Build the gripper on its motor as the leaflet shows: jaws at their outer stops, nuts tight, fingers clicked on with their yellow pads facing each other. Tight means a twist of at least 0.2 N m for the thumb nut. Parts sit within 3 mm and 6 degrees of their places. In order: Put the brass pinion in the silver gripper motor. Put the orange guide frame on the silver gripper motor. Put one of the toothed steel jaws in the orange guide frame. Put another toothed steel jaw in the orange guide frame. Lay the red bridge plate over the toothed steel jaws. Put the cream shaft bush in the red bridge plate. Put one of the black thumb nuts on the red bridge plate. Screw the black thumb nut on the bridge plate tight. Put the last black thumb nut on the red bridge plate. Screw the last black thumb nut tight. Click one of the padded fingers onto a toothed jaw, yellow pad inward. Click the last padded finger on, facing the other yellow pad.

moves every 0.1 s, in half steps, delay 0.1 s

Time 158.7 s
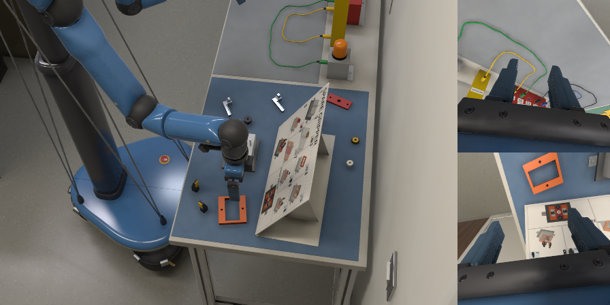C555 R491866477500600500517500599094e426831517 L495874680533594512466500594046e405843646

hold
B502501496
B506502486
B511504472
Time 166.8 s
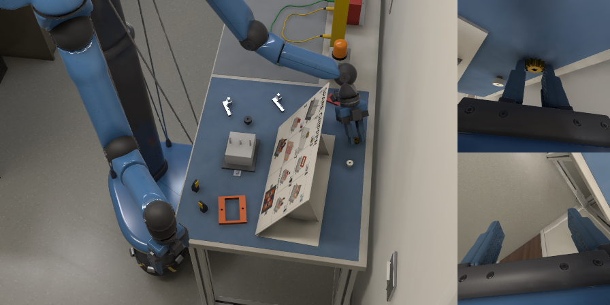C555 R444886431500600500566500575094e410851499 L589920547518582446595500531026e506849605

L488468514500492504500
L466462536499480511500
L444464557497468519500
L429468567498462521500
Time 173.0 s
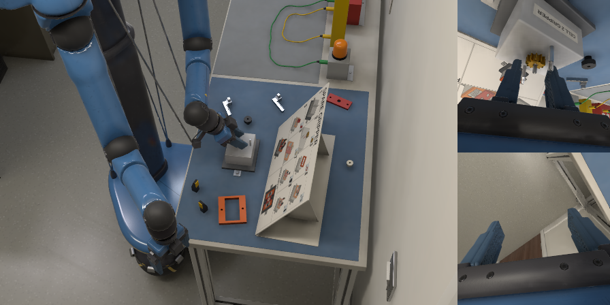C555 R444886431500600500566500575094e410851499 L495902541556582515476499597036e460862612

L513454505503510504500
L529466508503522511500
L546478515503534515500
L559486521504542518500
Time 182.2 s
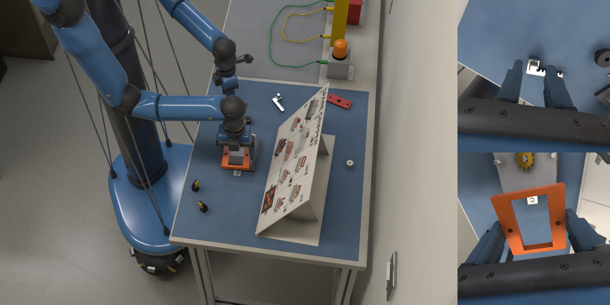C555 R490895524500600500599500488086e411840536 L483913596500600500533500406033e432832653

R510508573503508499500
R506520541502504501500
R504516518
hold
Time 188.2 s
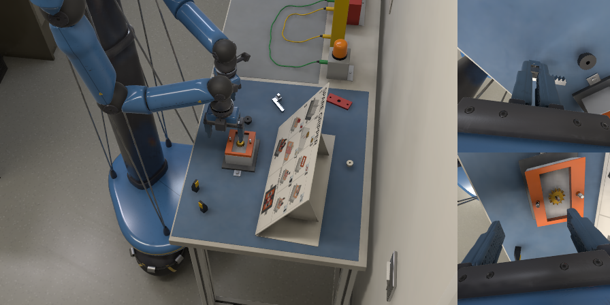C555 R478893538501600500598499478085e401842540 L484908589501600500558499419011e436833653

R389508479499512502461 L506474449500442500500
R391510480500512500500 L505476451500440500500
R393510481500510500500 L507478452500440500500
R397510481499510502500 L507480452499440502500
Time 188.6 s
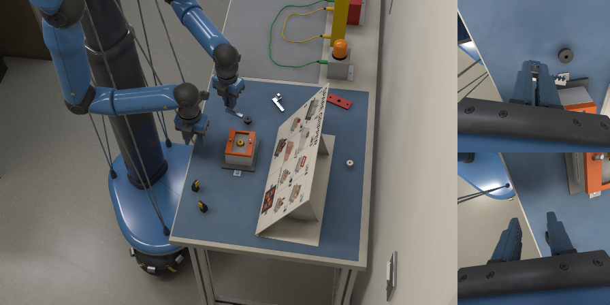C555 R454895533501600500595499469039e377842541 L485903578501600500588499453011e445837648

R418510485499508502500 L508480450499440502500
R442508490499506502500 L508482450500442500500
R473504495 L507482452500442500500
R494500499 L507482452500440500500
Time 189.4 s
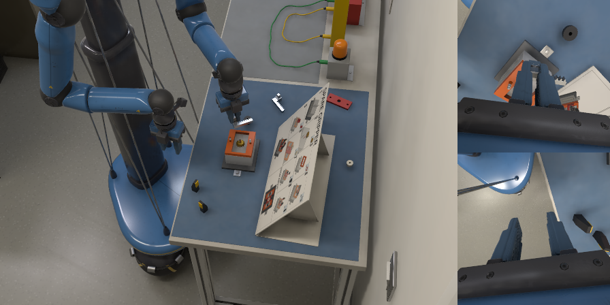C555 R438897530500600500593500464039e360837546 L488895556500600500592500540011e456842630

L507486452500440500500
L507486452500442500500
L508486450500442500500
L508488450500440500500
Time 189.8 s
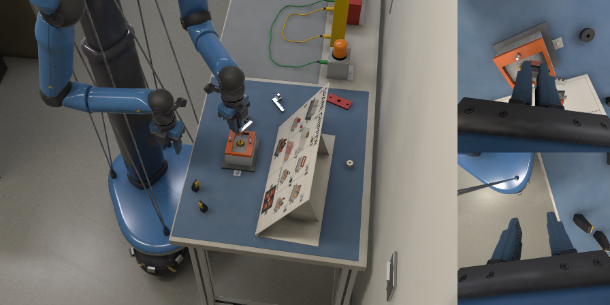C555 R438897530500600500593500464039e360837546 L490892545500600500565499576011e460843620

L505494451500440500500
L504498453498444499500
L505510464498458499500
L505522478500472500500
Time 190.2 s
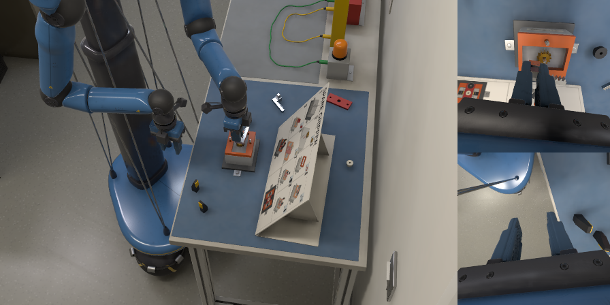C555 R438897530500600500593500464039e360837546 L491892534500600501527499596011e464842610

L501528489500486500500
L499526497
L499516502
hold
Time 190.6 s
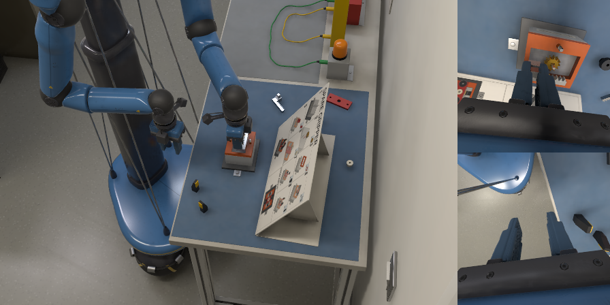C555 R438897530500600500593500464039e360837546 L491898533500600501518499598011e465841607

L500500500
hold
hold
L499498502499500502500
hold
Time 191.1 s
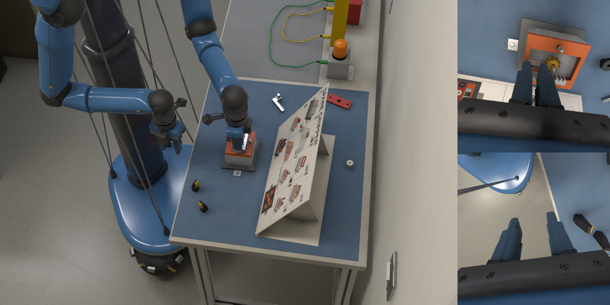C555 R438897530500600500593500464039e360837546 L491898533500600501518499598011e465841608

L499502502
L499506502
L499508502
L500508500
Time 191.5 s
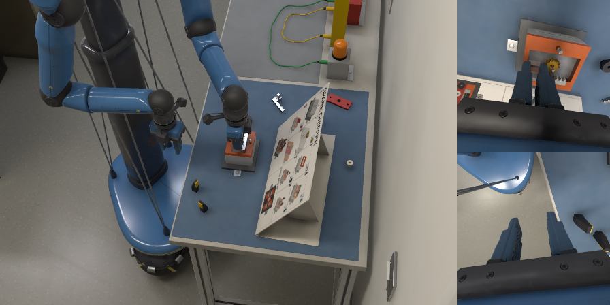C555 R438897530500600500593500464039e360837546 L491899533499600500518500598011e465842608

L500508500
L500508500498500499500
L500508500
L500508500
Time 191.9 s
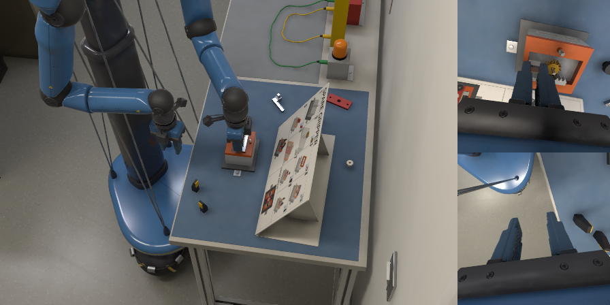C555 R438897530500600500593500464039e360837546 L491901533500600500518500598011e465842608

L500508500
L500506500
hold
L500500500
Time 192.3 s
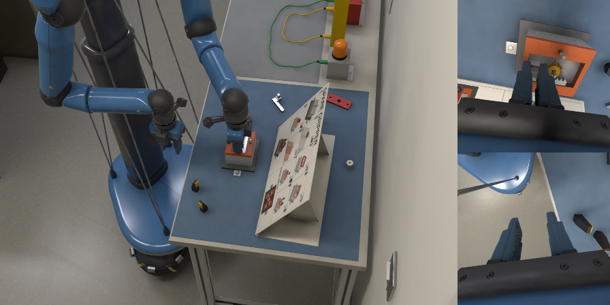C555 R438897530500600500593500464039e360837546 L491903533500600500518500598011e465842608

hold
hold
L500502500500500500513
hold
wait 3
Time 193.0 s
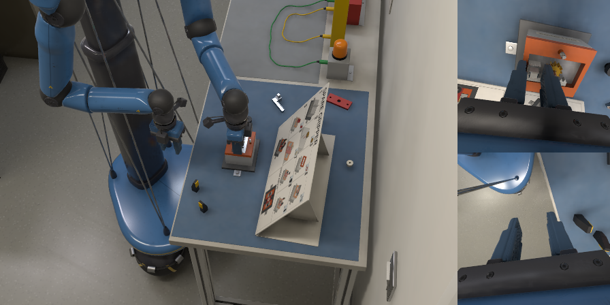C555 R438897530500600500593500464039e360837546 L491903533500600500518500598024e465842608

hold
L499490502
L499474502
L505464512500496500510
L517464532500490500500
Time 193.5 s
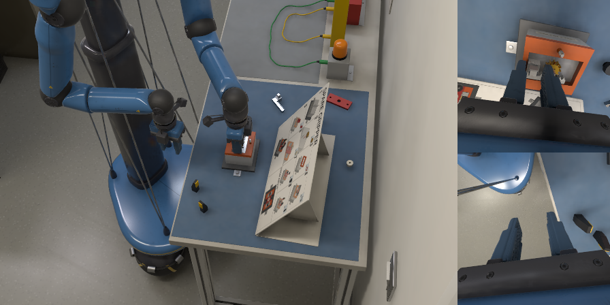C555 R438897530500600500593500464039e360837546 L491900533500600500518500598024e465842609

L530476556500482500500
L540492575500476500500
L547504587502474501500
L548512590502474501500
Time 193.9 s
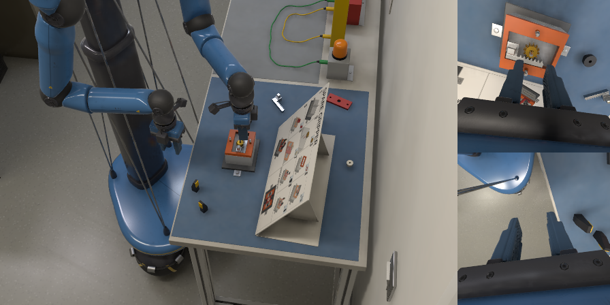C555 R438897530500600500593500464039e360837546 L497895544500600499505501600035e463842616

L547516587501472498500
L547520587501472498500
L547520587501474498500
L549522588501474498500
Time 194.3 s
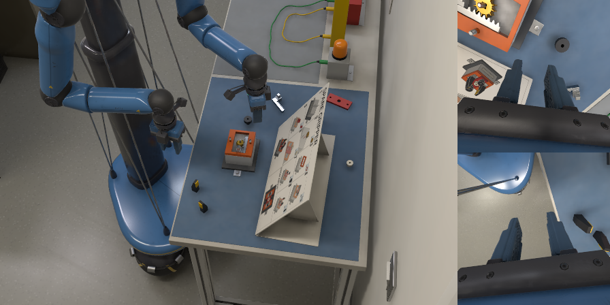C555 R438897530500600500593500464039e360837546 L508898564499600499485500599034e457842625

L549524588501474498500
L547528587503474499500
L546530585503474499500
L547536583501474498500
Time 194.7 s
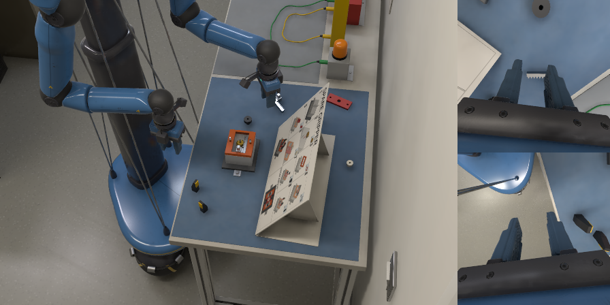C555 R438897530500600500593500464039e360837546 L518903583499600499465500594034e452842627

L539538568501478498500
L524534544503486499500
L511524522
L505512507501498498500
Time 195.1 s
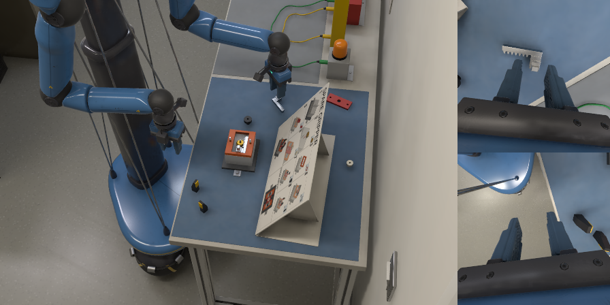C555 R438897530500600500593500464039e360837546 L526911597499600500451500587034e452842624

hold
hold
hold
L501502498
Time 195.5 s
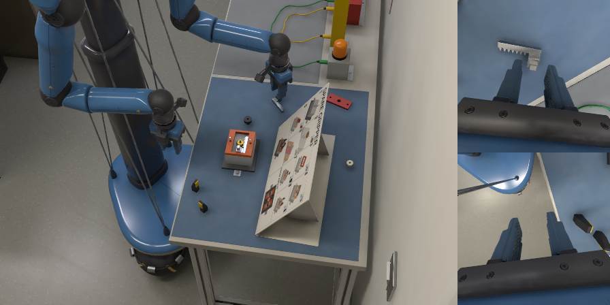C555 R438897530500600500593500464039e360837546 L526913598500600500450500587034e452842624

L499506497500502500500
L499508497
L500510500
L500510500
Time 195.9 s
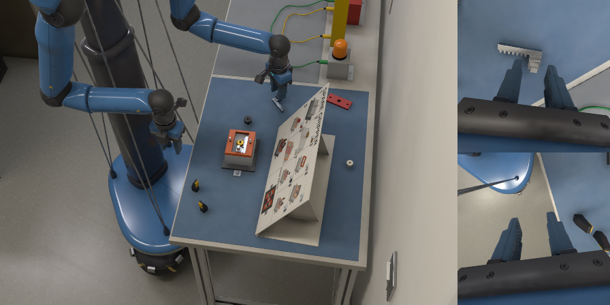C555 R438897530500600500593500464039e360837546 L526914598500600500451500587034e452842624

L500510500
L500510500
L499510502
L499508502
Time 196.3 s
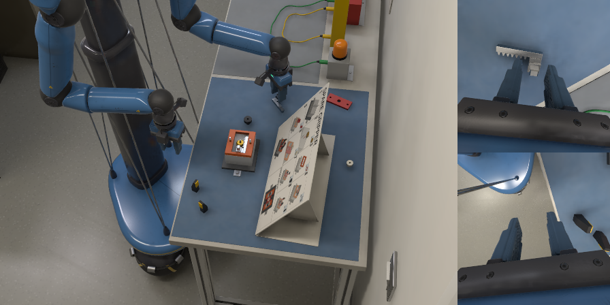C555 R438897530500600500593500464039e360837546 L526917598500600500451500587034e452842624

hold
hold
L500500500500500500466
hold
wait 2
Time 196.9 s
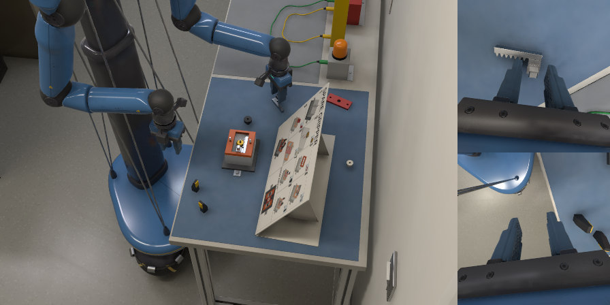C555 R438897530500600500593500464039e360837546 L526917598500600500451500587034e453842624

hold
hold
hold
hold
L497480496500502500500
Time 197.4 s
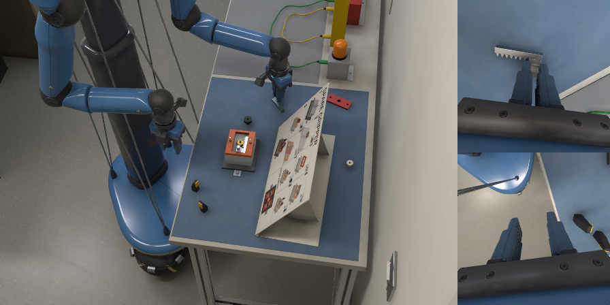C555 R438897530500600500593500464039e360837546 L526917598500600500451500587011e453842624

L493460487500504500500
L476448463500514500500
L460442439500524500500
L450444427500530500500
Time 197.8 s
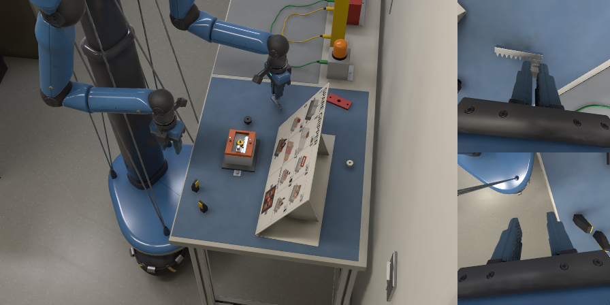C555 R438897530500600500593500464039e360838546 L524910594500600500455500589011e451842625

L448452422499532502500
L448460417499534502500
L447462414499534502500
L446464413499534502500
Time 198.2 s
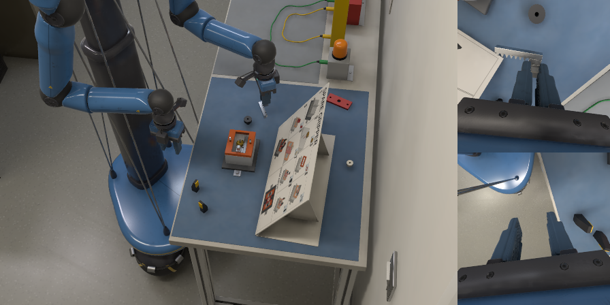C555 R438897530500600500593500464039e360838546 L513899577501600501478499598011e452842628

L443468414499534502500
L444472413499534502500
L445480415499534502500
L458500433499526502500
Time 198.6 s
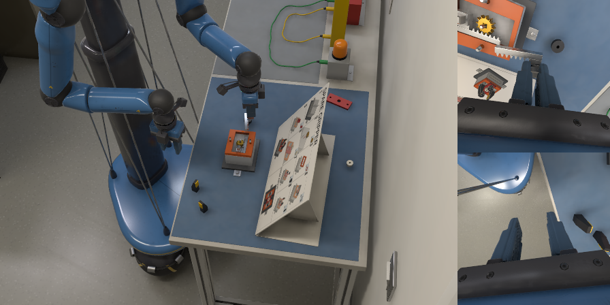C555 R438897530500600500593500464039e360838546 L501892558501600501504499600011e458842625

L473520457499518502500
L486530479
L497528494
L500516500
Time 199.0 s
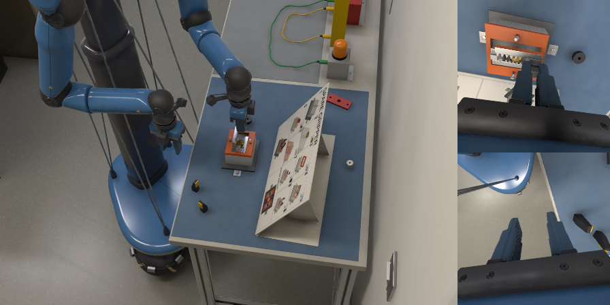C555 R438897530500600500593500464039e360837546 L494895548500600501518499598011e461843620

hold
L500500500
L500500500
hold
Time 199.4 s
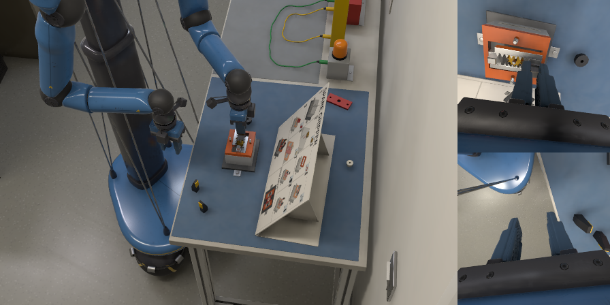C555 R438897530500600500593500464039e360837546 L494898548500600500518500598011e461843620

L500502500
L502504501498502499500
L502506501
L500508500
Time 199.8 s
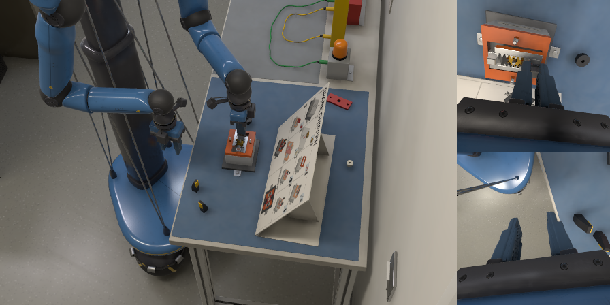C555 R438897530500600500593500464039e360837546 L494899548500600500519500598011e460843620

L498508499
L500508500
L500508500
L500510500
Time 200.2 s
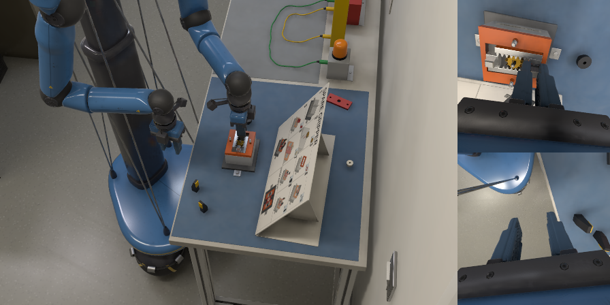C555 R438897530500600500593500464039e360837546 L494901548500600500519500598011e460843621

L500510500
L500508500
hold
hold
L500498500
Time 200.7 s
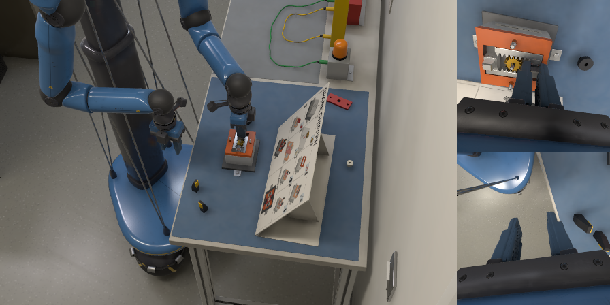C555 R438897530500600500593500464039e360837546 L494902548500600500519500598011e460843620

hold
hold
L500500500
L500500500500500500513
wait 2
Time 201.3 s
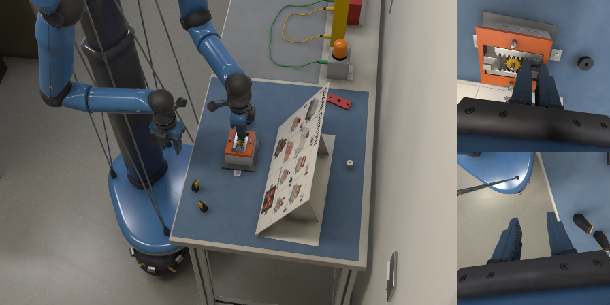C555 R438896530500600500593500464039e360837546 L494902548500600500519500598011e460843621

hold
hold
hold
L500494500
L500480500
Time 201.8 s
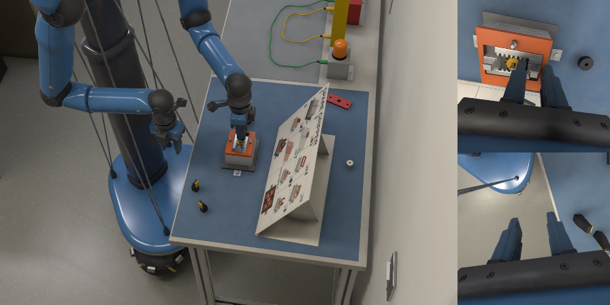C555 R438897530500600500593500464039e360837546 L494902548500600500519500598024e460843621

L504470509500496500540
L520474531498490499540
L539484551498484499540
L554496566497476496540
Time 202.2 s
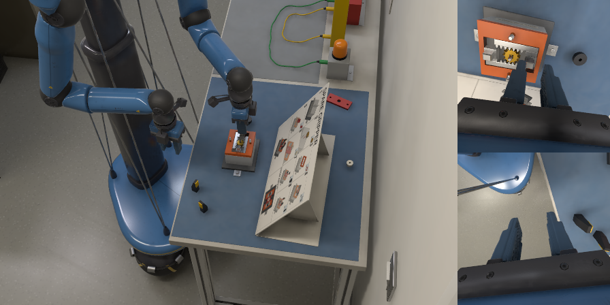C555 R438897530500600500593500464039e360837546 L496897551500600499515501599024e460843622

L565508574497470496540
L572514575496468498540
L576516571496466498534
L579518565498466499500
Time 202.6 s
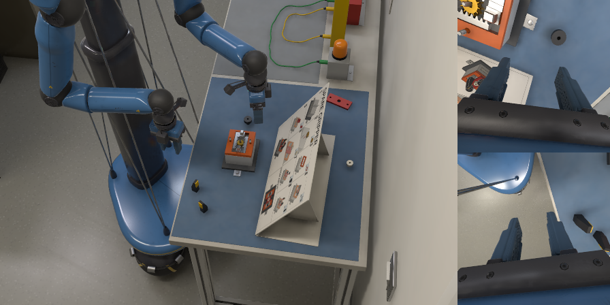C555 R438896530500600500593500464039e360837546 L510898566502600496494504600074e455842627

L583520561500464500500
L588520557499462502500
L592518552499460502500
L596518545499460502500
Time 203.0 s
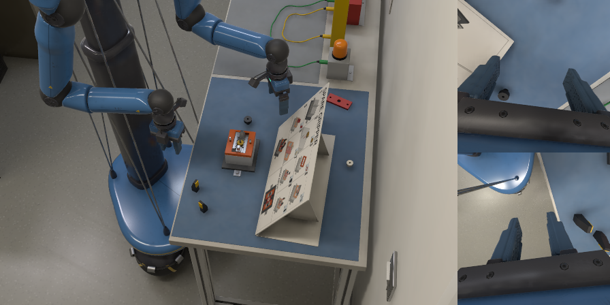C555 R438897530500600500593500464039e360837546 L528902580502600495467505594094e457843623

L597520539502460501500
L598520533502462501500
L599520526504462502500
L602522521504462502500
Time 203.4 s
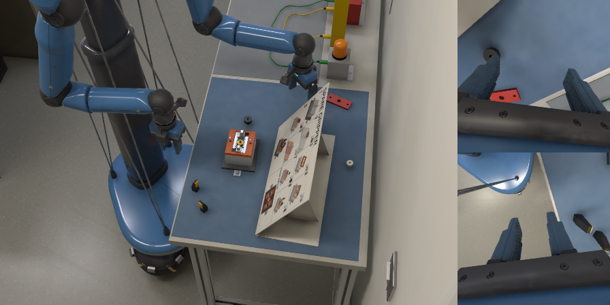C555 R438896530500600500593500464039e360837546 L549907589501600495441505580094e472842617

L601524514504464502500
L596528509504466502500
L587530506504472500500
L562530503504480500500
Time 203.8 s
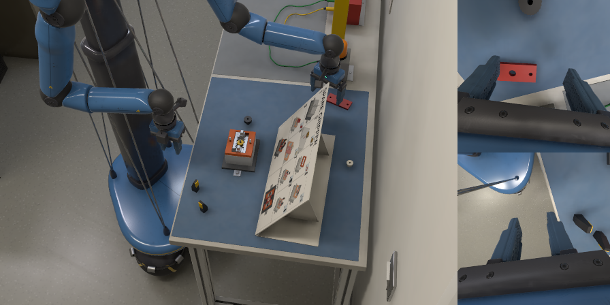C555 R438897530500600500593500464039e360837546 L570913592500600498421501561094e495835612

L534524500503488499500
L514512498
hold
hold
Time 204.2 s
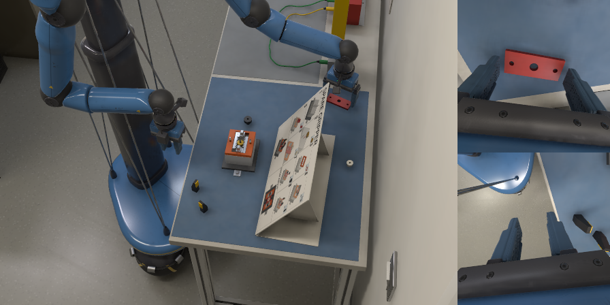C555 R438897530500600500593500464039e360837546 L579918593499600500415499553094e508828610

L498500499
hold
hold
L500502500
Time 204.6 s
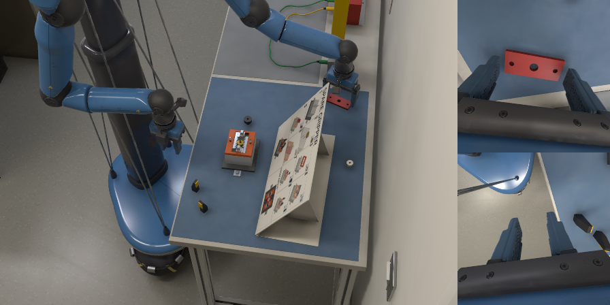C555 R438897530500600500593500464039e360837546 L579918593500600500415500553094e508828610

L498506499500502500500
L496510498
L496510498
L500510500
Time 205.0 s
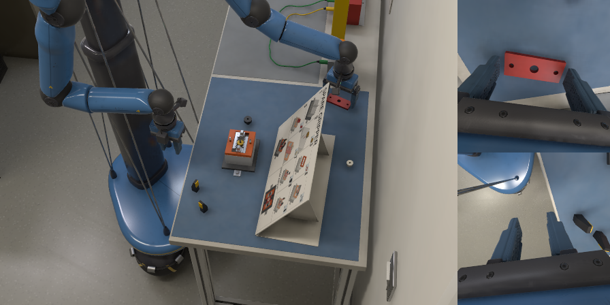C555 R438897530500600500593500464039e360837546 L579920592500600500416500554094e508828609

L500510500
L500506500
L500502500
hold
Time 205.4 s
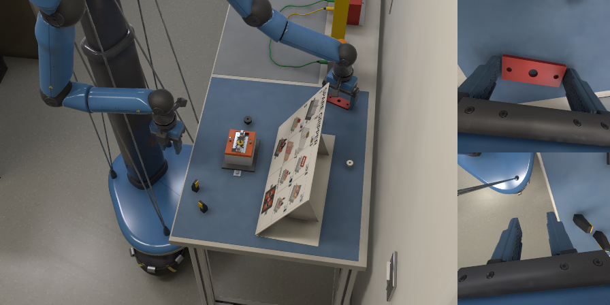C555 R438897530500600500593500464039e360837546 L579922592500600500416500554094e509827609

L500500500500500500460
L500498500500500500460
L500498500500500500460
L500500500
L500500500500500500460
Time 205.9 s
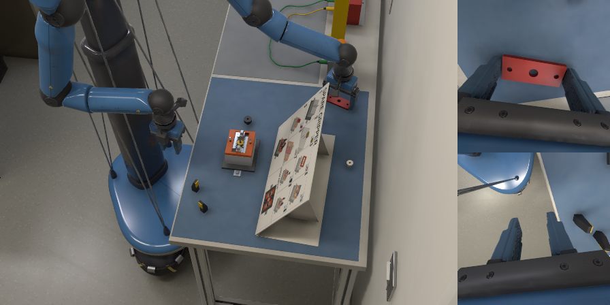C555 R438897530500600500593500464039e360837546 L579922592500600500416500554086e510827609

L500500500500500500490
L500500500500500500490
L500500500500500500490
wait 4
L495484502
L483468502499502502500
L452458502495504506500
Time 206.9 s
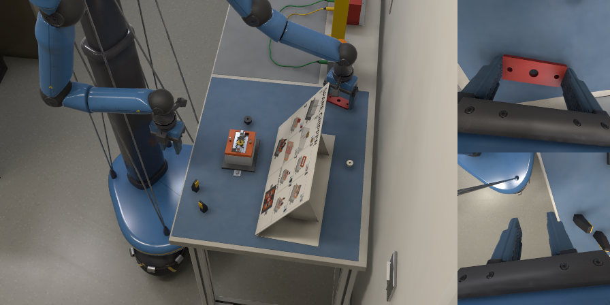C555 R438897530500600500593500464039e360838546 L579920592500600500416500554086e508828609

L419454501492504512500
L402458494493502510500
L399464486494500508500
L399470477495496504500
